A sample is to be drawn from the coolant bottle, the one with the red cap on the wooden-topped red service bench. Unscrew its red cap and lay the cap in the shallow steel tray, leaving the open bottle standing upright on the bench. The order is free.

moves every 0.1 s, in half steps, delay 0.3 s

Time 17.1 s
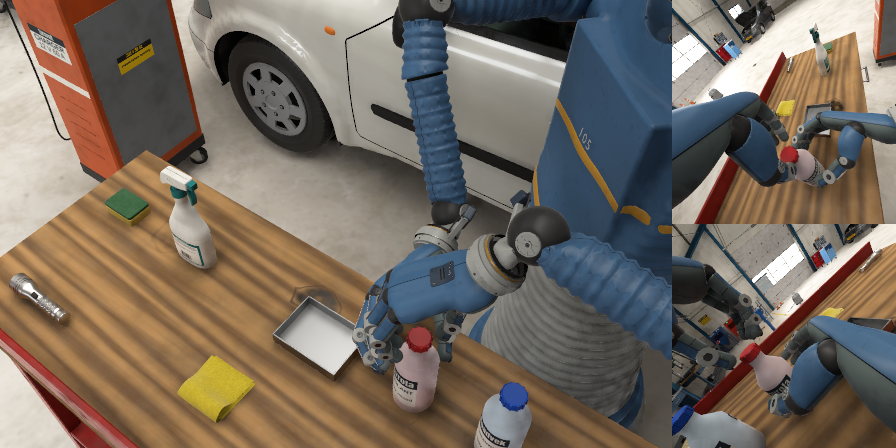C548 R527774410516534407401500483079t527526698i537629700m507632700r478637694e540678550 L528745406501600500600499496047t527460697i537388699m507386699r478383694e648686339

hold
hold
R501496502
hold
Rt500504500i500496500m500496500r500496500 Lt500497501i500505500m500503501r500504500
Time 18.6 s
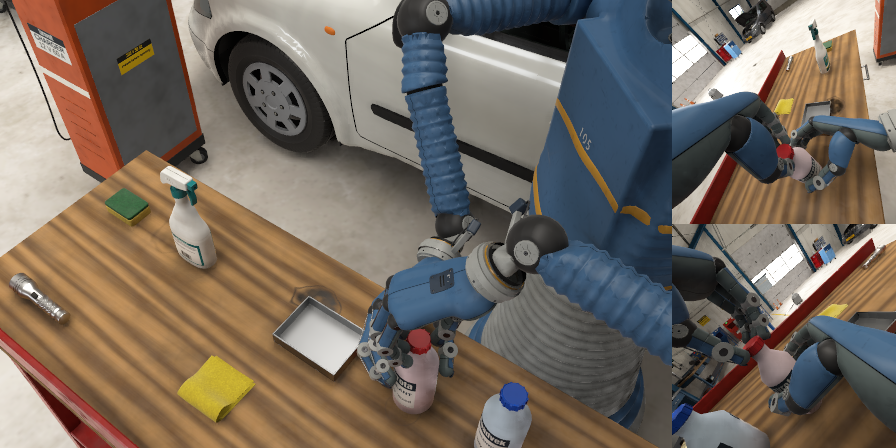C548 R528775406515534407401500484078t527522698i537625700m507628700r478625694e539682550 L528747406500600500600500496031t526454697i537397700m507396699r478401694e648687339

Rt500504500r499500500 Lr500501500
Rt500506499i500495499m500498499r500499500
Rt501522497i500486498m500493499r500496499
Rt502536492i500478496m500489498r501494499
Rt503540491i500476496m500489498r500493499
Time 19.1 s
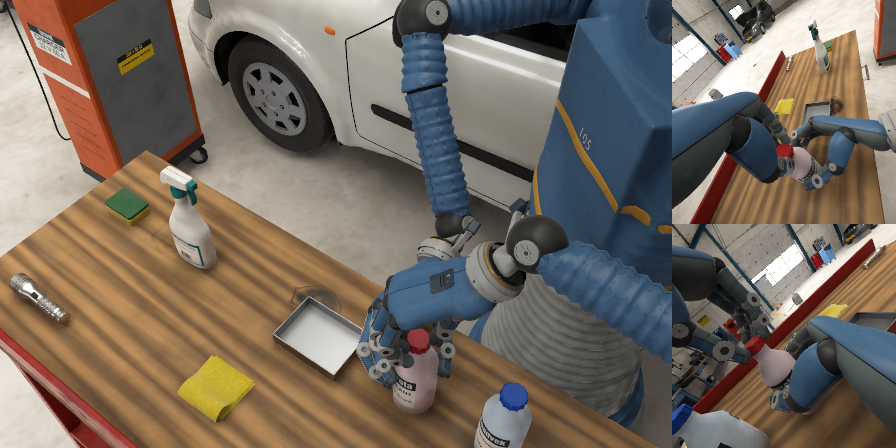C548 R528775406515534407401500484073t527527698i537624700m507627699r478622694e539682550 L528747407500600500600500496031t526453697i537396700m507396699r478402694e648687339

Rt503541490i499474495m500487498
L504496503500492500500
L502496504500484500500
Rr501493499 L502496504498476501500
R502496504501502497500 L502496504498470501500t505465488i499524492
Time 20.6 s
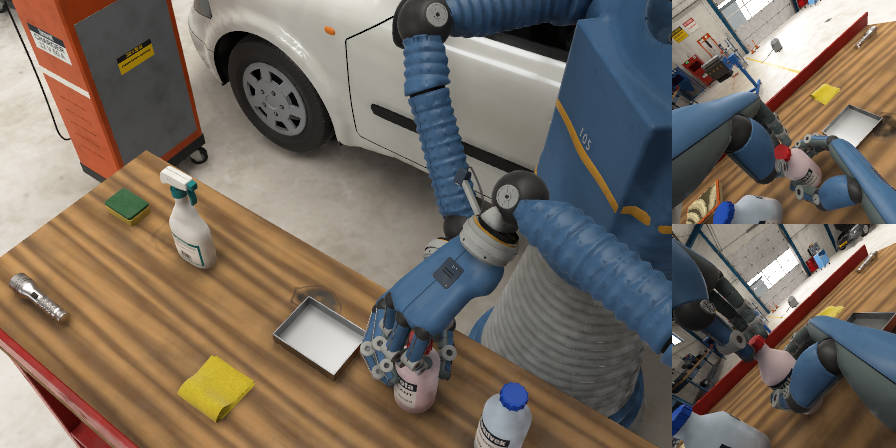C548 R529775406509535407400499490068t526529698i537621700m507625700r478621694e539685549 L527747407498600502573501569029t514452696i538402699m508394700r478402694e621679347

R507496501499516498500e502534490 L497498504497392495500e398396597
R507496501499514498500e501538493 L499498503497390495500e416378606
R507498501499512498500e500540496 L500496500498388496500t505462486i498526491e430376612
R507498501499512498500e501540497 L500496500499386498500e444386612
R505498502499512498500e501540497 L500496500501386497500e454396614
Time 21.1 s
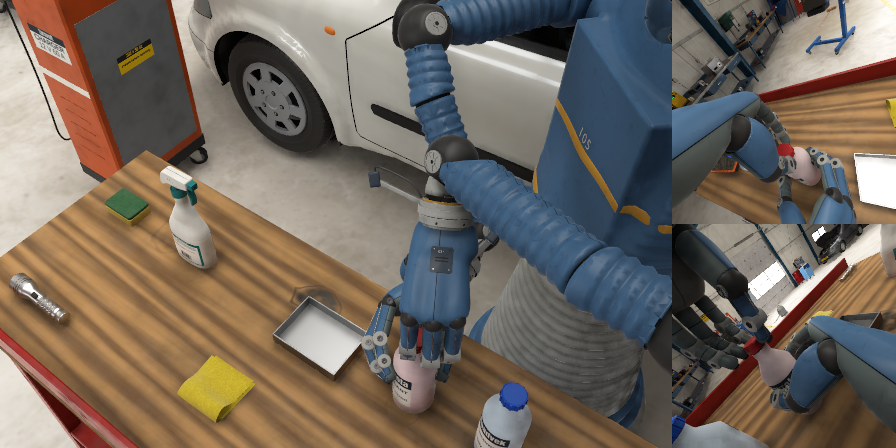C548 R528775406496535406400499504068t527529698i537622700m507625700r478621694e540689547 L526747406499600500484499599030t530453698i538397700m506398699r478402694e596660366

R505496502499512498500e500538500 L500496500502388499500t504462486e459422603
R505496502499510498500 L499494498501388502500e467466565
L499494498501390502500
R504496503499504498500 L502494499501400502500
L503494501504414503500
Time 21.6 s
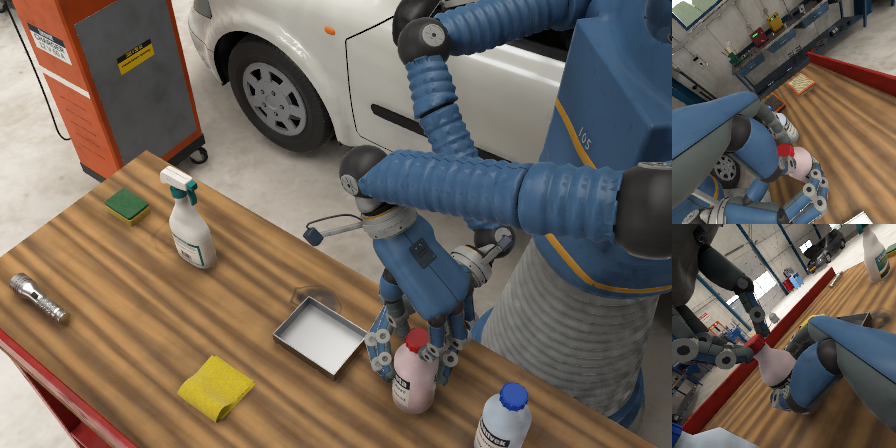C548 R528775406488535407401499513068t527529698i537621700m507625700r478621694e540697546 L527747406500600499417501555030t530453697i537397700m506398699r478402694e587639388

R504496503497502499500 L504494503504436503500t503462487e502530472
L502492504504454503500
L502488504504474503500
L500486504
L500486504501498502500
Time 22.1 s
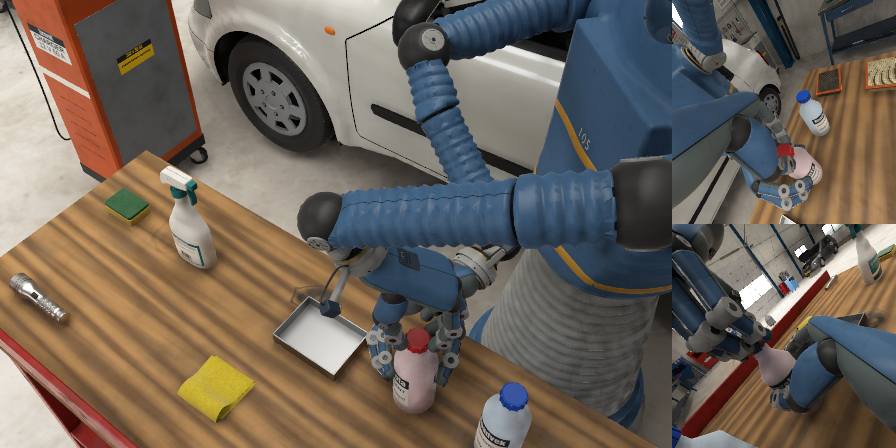C548 R528775406485535407401499515068t527529698i537621700m507625700r478620694e541697545 L527746405501600499401501487030t529453697i537397700m506398699r478402694e588642384

hold
Rt501541490i500475495
hold
Lt502462487
Rt501535492i500479496m501489497r500494499 L504496503
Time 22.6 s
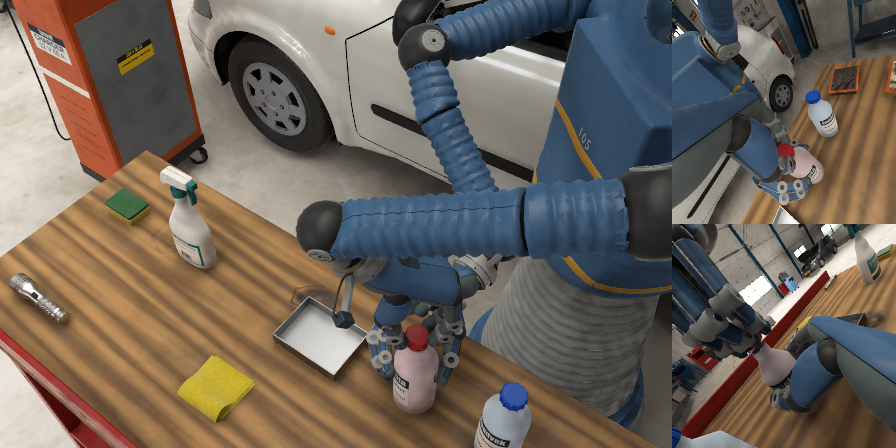C548 R528775406485534407401499516068t527529698i537621700m507625700r478620694e540697545 L526744405500600500402500479030t529453697i537397700m506398699r478402694e589642383

Rt500515498i500491499m500495499r500497500 L500484504500494500500
Rt500499500i500501500m500501500r500501500 L494468510500484500500
Rt500499500i500502500m500502500r500502500 L472456525500456500500
Rt500498500i500503500m500503500r500503500 L450456543500424500500
Rt501497500i500504500m500504500r500504500 L425474559500402500500e475546494
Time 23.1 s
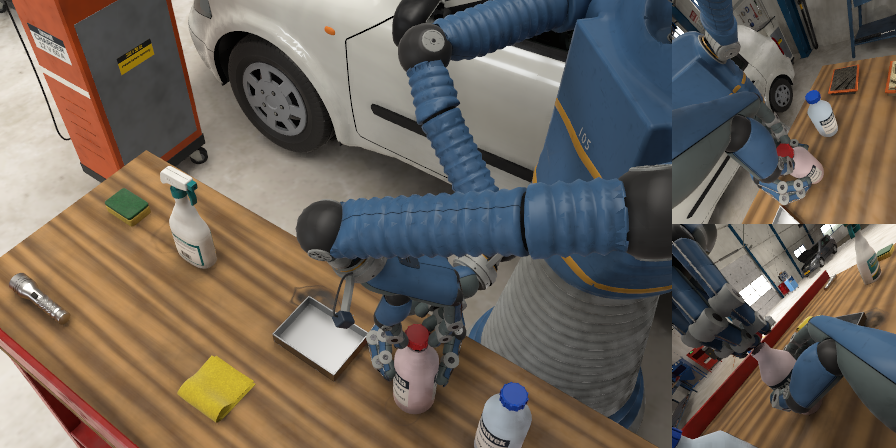C548 R528775406485534407401500516070t527528698i537622700m507625699r478621694e540697545 L526743405500600500403500477030t527453697i537397700m506397699r478402694e589642383

Rt501489500i500510500m500510500r500511500 L408498572501394502500e477576471
Rt500480499i500517500m500516500r500518500 L404532576502392504500t504463487m502512495e484600450
Rt500477500i500522500m500522500r500523500 L404558576503392505500e494606443
R504492513t500482500i500518500m500517500r500519500 L412580570503396505500e508610436
R508486530t500491500m500507500 L422596563504398507500e519602435
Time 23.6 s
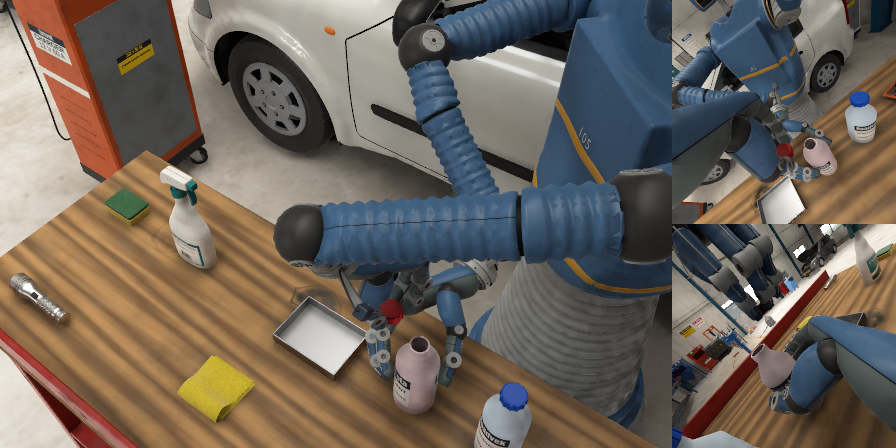C548 R528775406485534407401500516096t527514698i537635700m507638700r478635694e540698546 L509739418502600498443499418030t526453697i537397700m506397699r478402694e585650381

R511474564504500498500 L434612552506402508500e529578441
R516466592510500497500 L448624544507406510500e530556452
R517458603522498496500 L463632534505416511500e524542463
R517458598535498494500 L477636525505428511500e513538476
R516462581541498493500 L488624517504452509500
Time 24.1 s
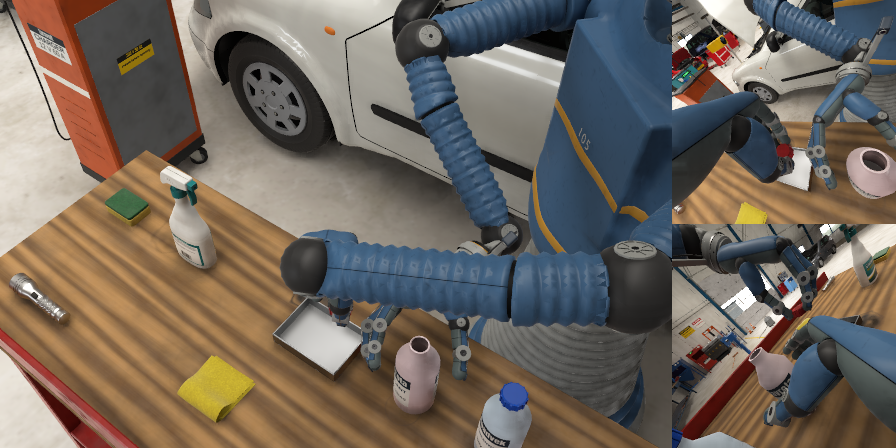C548 R529773413485536408401500516130t527496698i537653700m507653700r478653694e538692552 L492760430504600497513497401030t526453697i537397700m507396700r478402694e588666370

R515468571546498493500 L497606508
R514474569547498492500 L500576504
R516474573547498492500 L501550502
R517478570538498495500 L502524504
R513484558525498497500 L504510504500500504500
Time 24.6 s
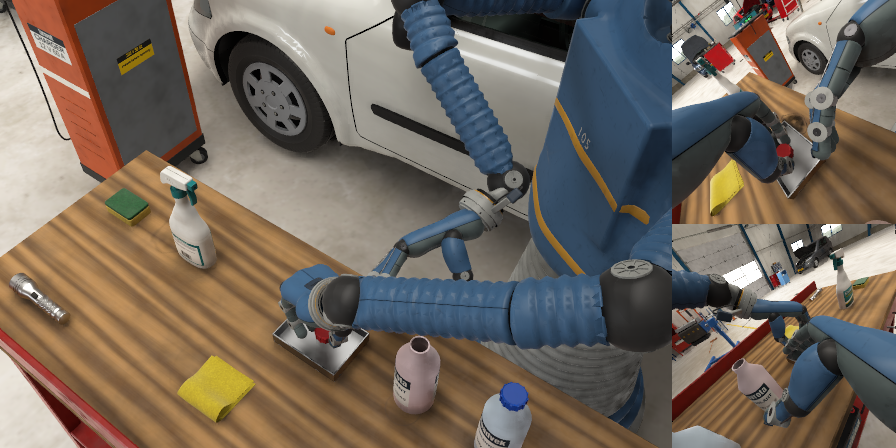C548 R532767434487560421401500516130t527496698i537653700m507653700r478653694e539665561 L487788435502600500553498415030t526453697i537397700m507396700r478402694e587673369

R509492536
R504496518
hold
hold
hold
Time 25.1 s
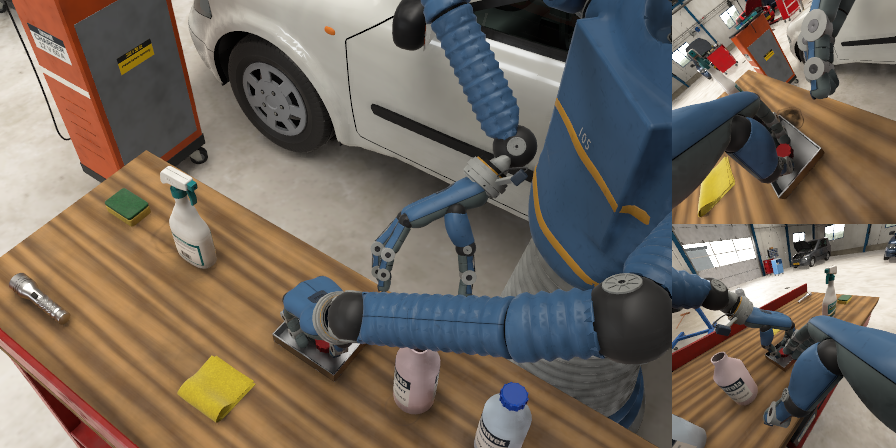C548 R535764447490576436401500516130t527496698i537653700m507653700r478653694e543651565 L487794435500600500553500415030t526453697i537397700m507396700r478402694e588675368

hold
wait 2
R504498503
hold
hold
R503496501 L504496503t503477494i499516496m501508497
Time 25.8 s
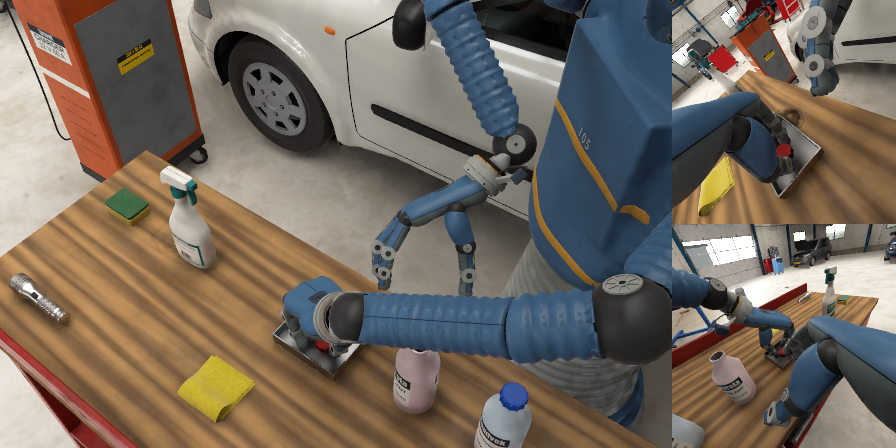C548 R535764448490577436401500515130t527496698i537653700m507653700r478653694e543651565 L487794435500600500553500415030t526453697i537397700m507396700r478402694e588675368

Lt500496499i500503499m500502499
Lt500501500i500499500m500499500r500499500
Lt500502500i500497500m500497500r500497500
Lt500503500i500496500m500496500r500496500
Lt500506500i499494500m500494500r500491500
Lt501512500i499489500m500489500r500485500
Lt501509500m501492500r500485500
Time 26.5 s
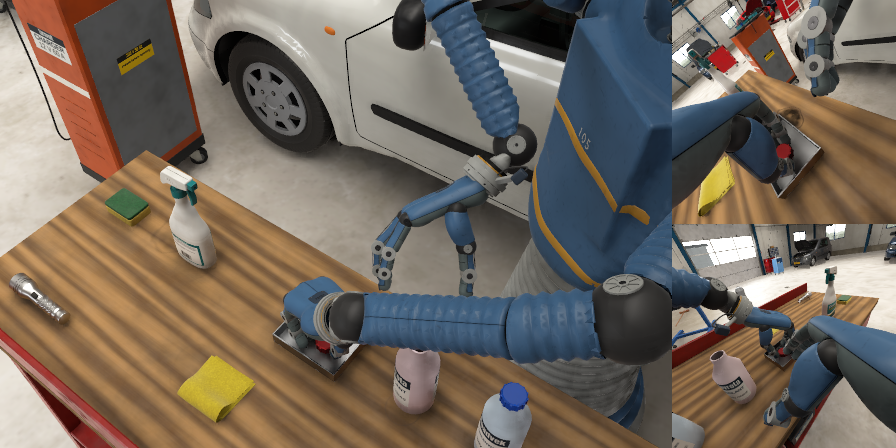C548 R535764447490577436401500515130t527496698i537653700m507653700r478653694e543651565 L487794435500600500553500415036t526456698i538394700m507393700r478400694e588675368

Li500495500r500491500
hold
L504490503
L503476501
L503452501t500501501
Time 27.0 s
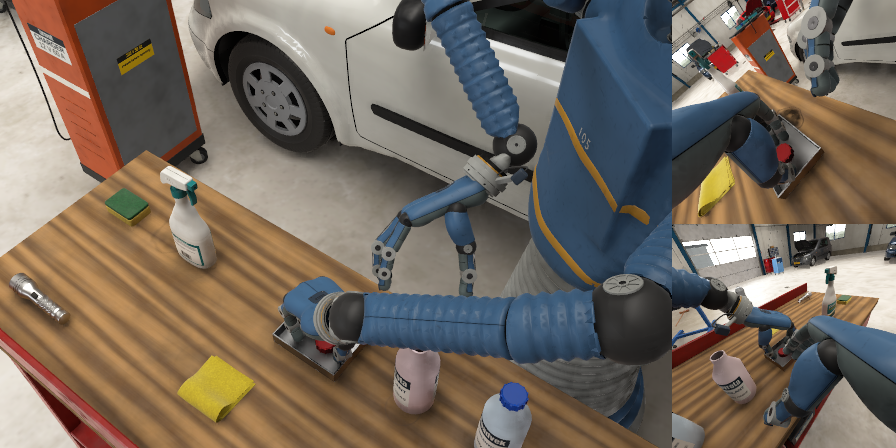C548 R535764447490577436401500515130t527496698i537653700m507653700r478653694e543651565 L487794435500600500553500415057t527467697i537383700m507383700r478383694e588675368

L502414504499500503500
L504388504500500509500
L507372505498500519500
L512380501495500531500
L514400502494500543500
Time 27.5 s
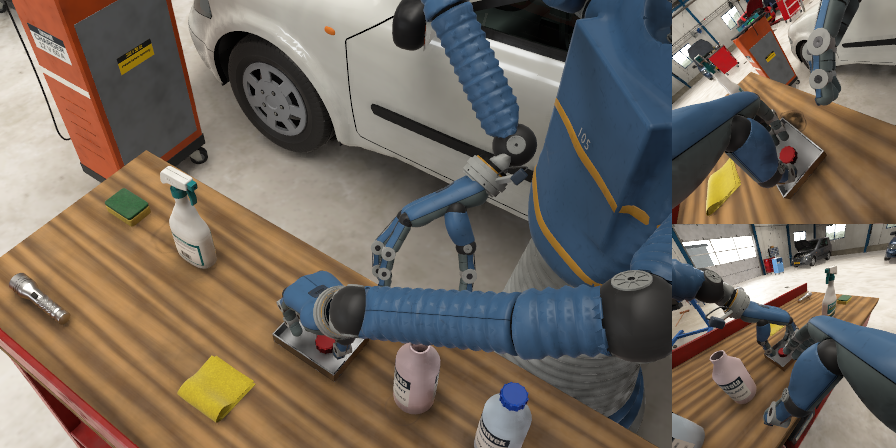C548 R535764447490577436401500515130t527496698i537653700m507653700r478653694e543651565 L486781435497600500553502415059t526468698i537383700m507383700r478382694e592668366

L516424501494500552500
L515448504496502555500
L514464506496502551500
L511478508496502538500
L507486510495502522500
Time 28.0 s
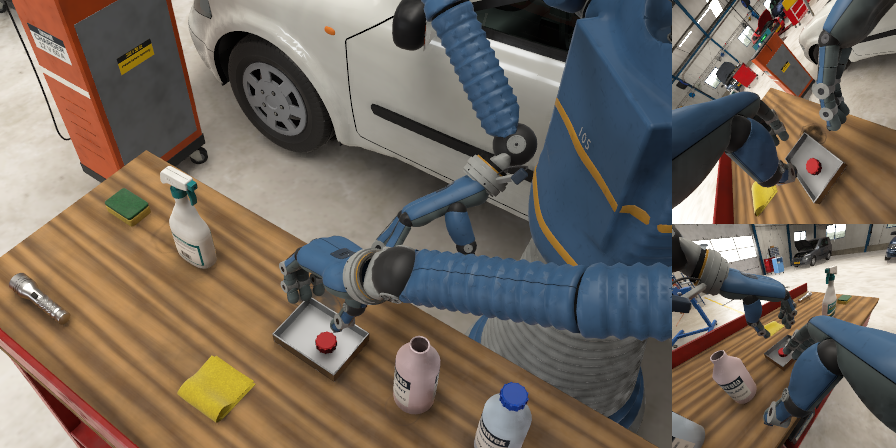C548 R535764447491577436401501515130t527496698i537653700m507653700r478653694e543651565 L487761434467594497551515416059t526468698i537383700m507383700r478382694e610653360

L504494507
hold
hold
hold
hold
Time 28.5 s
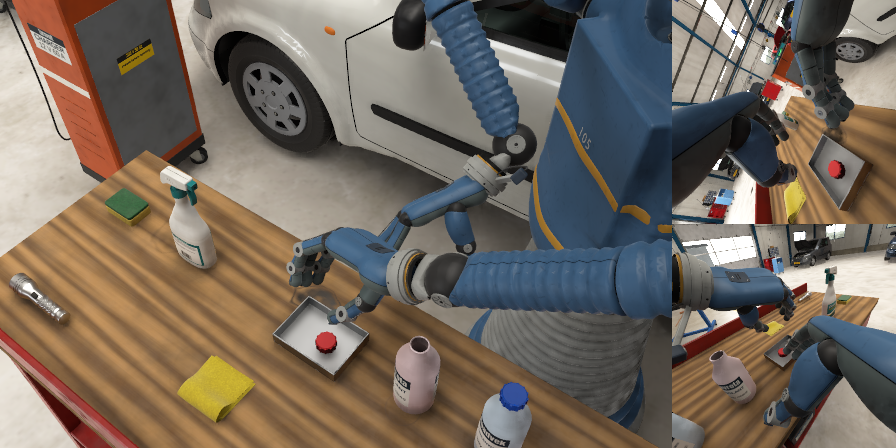C548 R535764447490577436401500515130t527496698i537653700m507653700r478653694e543651565 L487756435445583496546526415059t526468698i537383700m507383700r478382694e613644363

hold
hold
L504498507
L503498510
hold
hold
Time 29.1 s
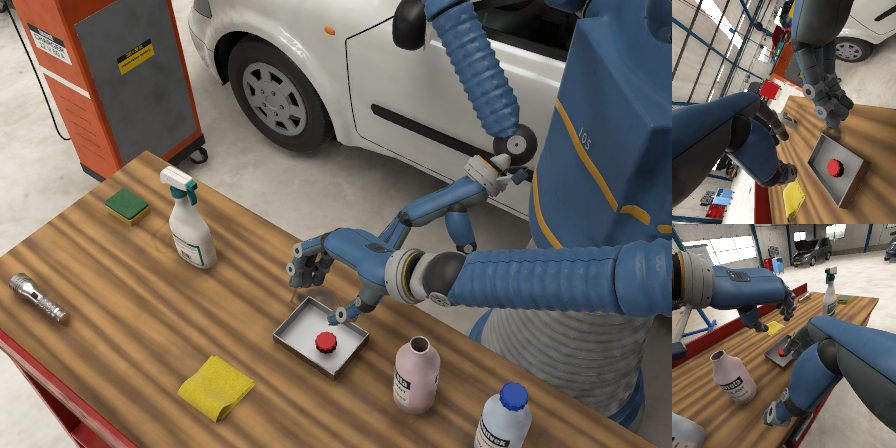C548 R535764447490577436401500515130t527496698i537653700m507653700r478653694e543651565 L487756434446584495546525415059t526468698i537383700m507383700r478382694e613644363

hold
hold
hold
hold
hold
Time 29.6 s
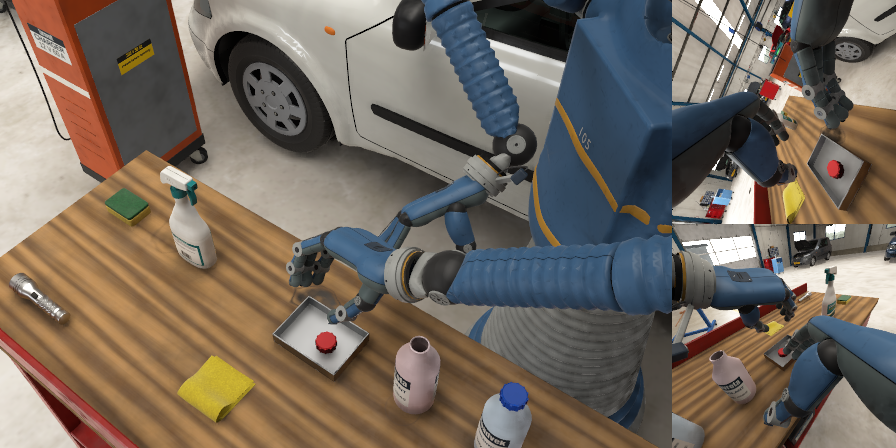C548 R535764447490577436401500515130t527496698i537653700m507653700r478653694e543651565 L487756435446584495546525415059t526468698i537383700m507383700r478382694e612643364

hold
hold
hold
hold
hold
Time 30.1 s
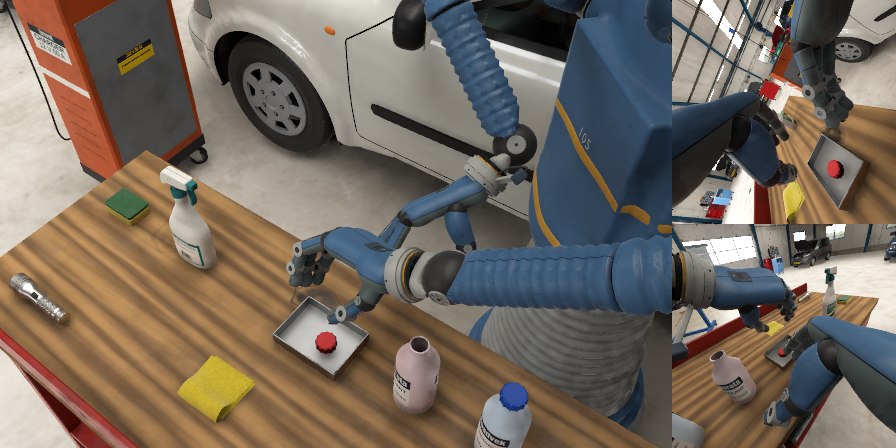C548 R535764447490577436401500515130t527496698i537653700m507653700r478653694e543651565 L487756435446584495546525415059t526468698i537383700m507383700r478382694e612643364

done
